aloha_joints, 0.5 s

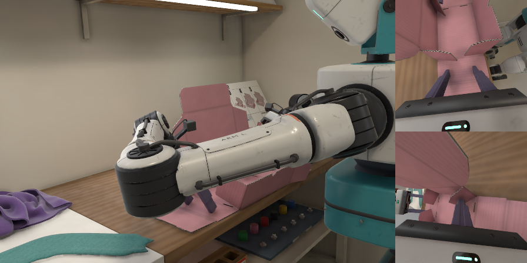R joints 64 63 -69 123 85 -46 64, 461 -101 51, 34 66 -67, -1 -71 -70, 0. L joints 70 63 -71 109 106 -72 -50, 424 176 19, -1 -53 -85, -100 2 0, 71. Torso joints 304. Base. Camera -168 806 380, 67 -72 -20, -74 -67 -4
[1.216, 1.103, -1.238, 1.908, 1.848, -1.255, -0.870, 0.56, 1.117, 1.105, -1.204, 2.140, 1.481, -0.810, 1.110, 0.00, 0.304, 0.000, 0.000, 0.000]

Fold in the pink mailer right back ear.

[1.200, 1.098, -1.252, 1.906, 1.825, -1.238, -0.872, 0.54, 1.142, 1.040, -1.230, 2.083, 1.461, -0.813, 1.122, 0.00, 0.305, 0.000, 0.000, 0.000]
